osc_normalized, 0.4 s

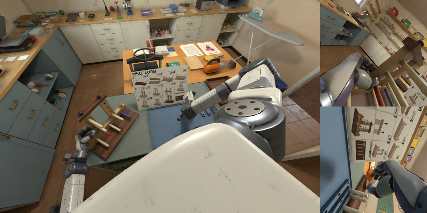R 346 -534 989, -10 -84 -53, 99 -15 5, 25, tips 15 27 124, 21 66 125, 4 67 125, -13 67 121, -28 69 109. L 559 116 996, 39 -91 -11, -92 -39 -2, 16, tips 18 -32 124, 21 -63 127, 4 -63 126, -13 -62 122, -27 -59 108. Base. Camera 104 -44 1610, 45 -34 -82, -61 -79 0

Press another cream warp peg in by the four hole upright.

[-0.183, -0.555, 0.021, -0.442, 0.063, 0.372, 0.49, 0.000, 0.000, 0.000, 0.000, 0.000, 0.000, 0.000, 0.000, 0.000, 0.000, 0.000, 0.000, 0.000, 0.000, 0.000, 0.000, 0.000, 0.000, 0.000, 0.000, 0.000, 0.97, 0.000, 0.000, 0.000, 0.000, 0.000, 0.000, 0.000, 0.000, 0.000, 0.000, 0.000, 0.000, 0.000, 0.000, 0.000, 0.000, 0.000, 0.000]
